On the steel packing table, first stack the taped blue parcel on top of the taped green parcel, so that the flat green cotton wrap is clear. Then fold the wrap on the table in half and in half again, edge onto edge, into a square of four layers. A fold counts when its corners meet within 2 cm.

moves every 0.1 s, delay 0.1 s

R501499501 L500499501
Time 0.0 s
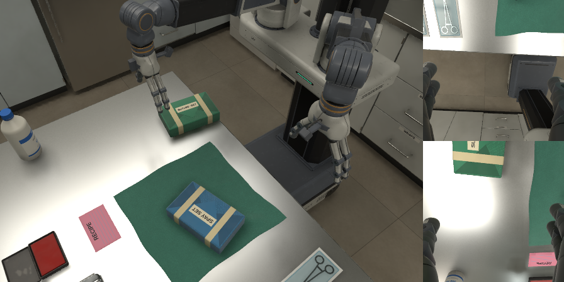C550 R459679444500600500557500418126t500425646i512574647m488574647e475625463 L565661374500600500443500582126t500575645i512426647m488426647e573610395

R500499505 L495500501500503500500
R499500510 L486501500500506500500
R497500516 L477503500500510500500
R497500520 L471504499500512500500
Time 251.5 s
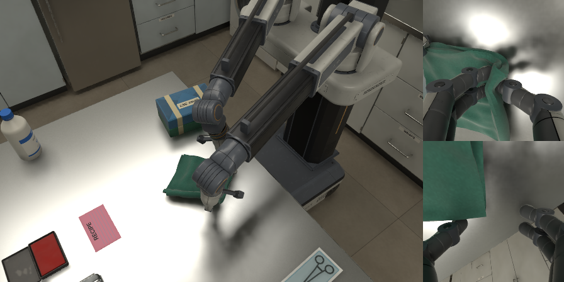C550 R523727420535593506514488598061t500460645i512538647m488539647e511668439 L505726385503594535471534411000t500507643i512493645m488492645e520667383

R501500501
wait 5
Rt500499501 L500499500499500500500
L500499499
L500498499499500501500
L500498499499500501500
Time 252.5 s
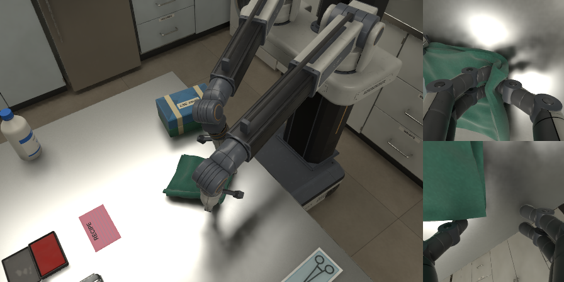C550 R523727420535594505514489598061t500460646i512538647m488539647e512668439 L505726384503594534471534410000t500507643i512493645m488492645e520667383

L500498499498500500500
Rt500499500 L500498499498500500500
L499498498
L499498498499500501500
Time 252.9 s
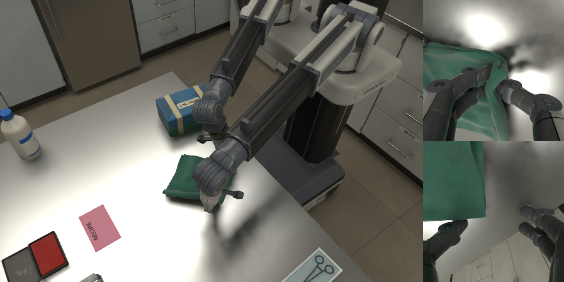C550 R523727420535594505514489598061t500460646i512538647m488539647e512668439 L505726383502595532471532410000t500507643i512493645m488492645e520666383

L499498497498500501500
L500498498
hold
L500498499499500500500
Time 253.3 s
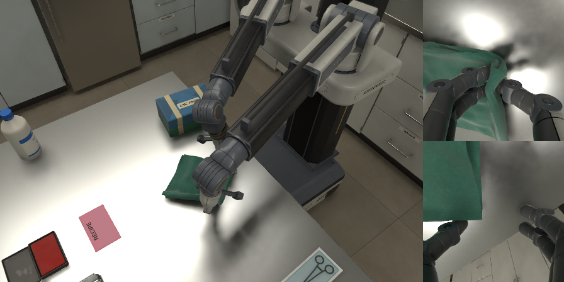C550 R523727420535594505514489598061t500460646i512538647m488539647e512668439 L504726382501595531471530409000t500507643i512493645m488492645e520666383

hold
hold
hold
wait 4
L500498501499500501500
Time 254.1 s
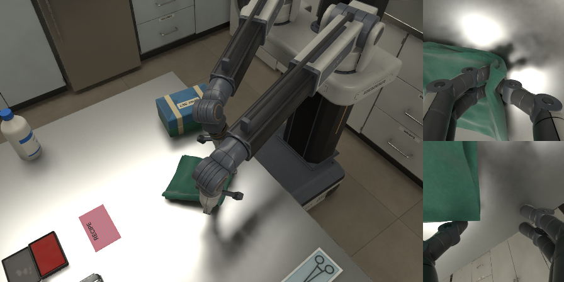C550 R523727420535594505514489598061t500460646i512538647m488539647e512668439 L504726382501595530471529409000t500507643i512493645m488492645e520666383

Rt500498500 L501499500
L501499499498500501500
hold
L500498499498500500500
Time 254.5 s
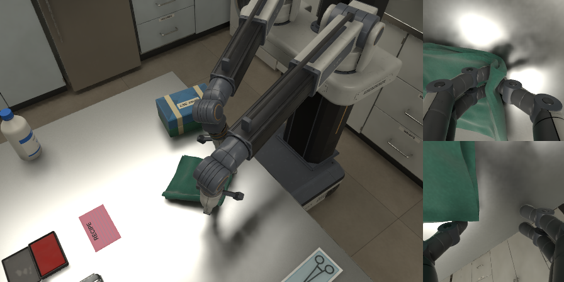C550 R523727420535594505514489598062t500460646i512538647m488539647e512668439 L504726381500596528470527408000t500507643i512493645m488492645e521666383

L499498499
Rt500499500 L499498499
hold
hold
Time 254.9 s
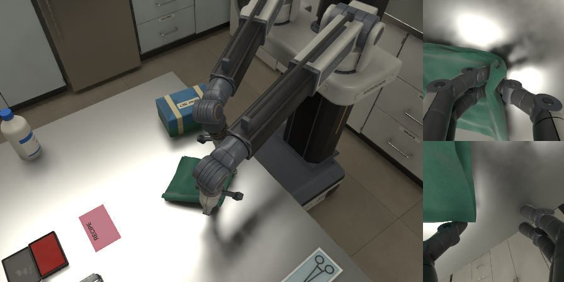C550 R523727420535594506514489598062t500460645i512538647m488539647e512668439 L504726380500596527470526408000t500507643i512493645m488492645e520665383

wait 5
R501497501
R502496501
R502494500
R502492501t500501500
R501491503
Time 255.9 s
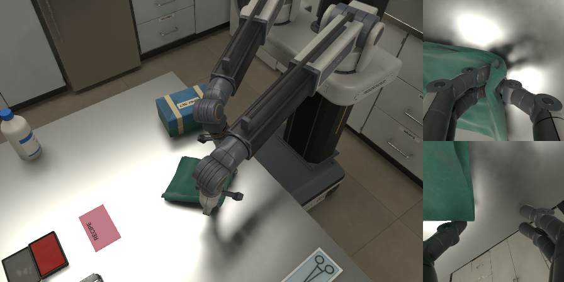C550 R523726420535594506514489598062t500459645i512538647m488539647e512667439 L504726380500596527470526408000t500507643i512493645m488492645e520665383

R501492505
R499494506
R497496507
R496498507
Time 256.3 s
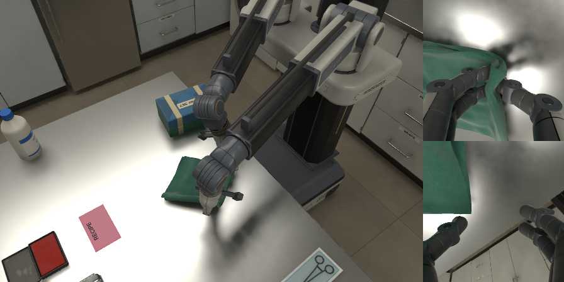C550 R524723421535593506514489598062t500460645i512538647m488539647e512665440 L504726380500596527470526408000t500507643i512493645m488492645e520665383

R496499506
R496500506
R497501505
R498502504
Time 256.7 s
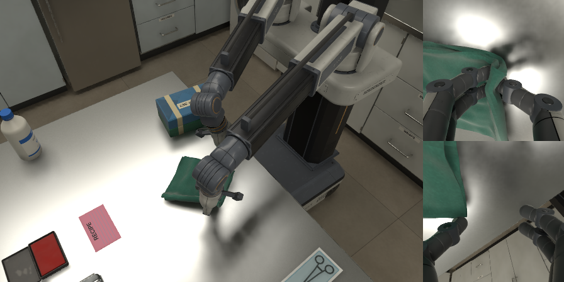C550 R522723423535593506514489598062t500460645i512538647m488539647e511665442 L504726380500596527470526408000t500507643i512493645m488492645e520665383

R499503503
hold
hold
hold
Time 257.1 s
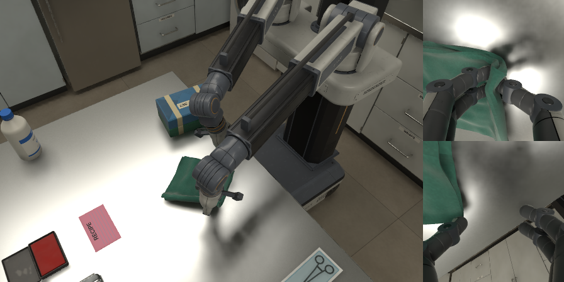C550 R521725424535593506514488598062t500460645i512538647m488539647e510666443 L504726380500596527470526408000t500507643i512493645m488492645e520665383

R500501501
R500503500
R500504500
hold
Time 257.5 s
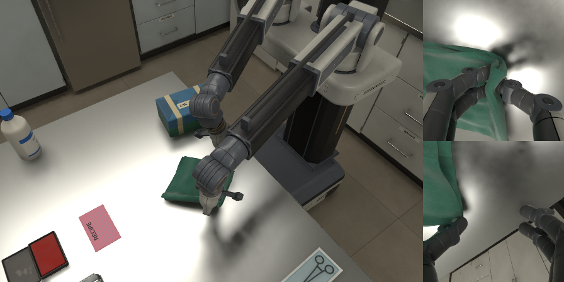C550 R521726424535593506514489598062t500460645i512538647m488539647e510667443 L504726380500596527470526408000t500507643i512493645m488492645e520665383

R501500501
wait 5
R500500501
hold
hold
